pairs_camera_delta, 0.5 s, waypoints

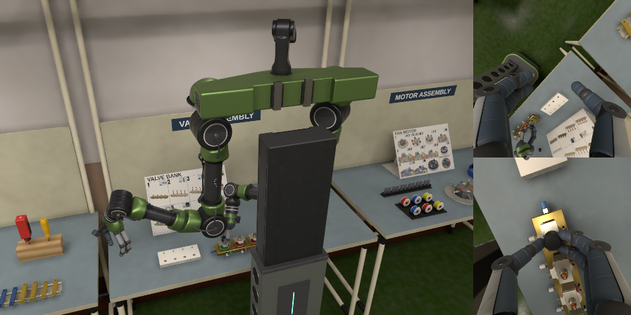R -54 382 1837, -21 86 47, -10 -49 86, 17, tips 0 -19 144, 12 18 146, -12 14 146. L -440 330 1433, 0 88 48, -79 -29 54, 60, tips 0 39 145, 12 -38 146, -12 -38 147. Base. Camera 2111, 0 -88 -48

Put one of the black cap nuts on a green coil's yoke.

R: position x=-3 y=+1 z=+0 rotation rx=+0.7 ry=+4.8 rz=-8.7 grip=-15 thumb thumb_x=+0 thumb_y=+18 thumb_z=-7 index index_x=+0 index_y=-21 index_z=-10 middle middle_x=+0 middle_y=-13 middle_z=-4 | L: position x=-1 y=+1 z=+0 grip=+1 index index_x=+0 index_y=+1 index_z=+0 middle middle_x=+0 middle_y=+0 middle_z=+0 | base forward=+0 left=+0 turn_left=+0.0
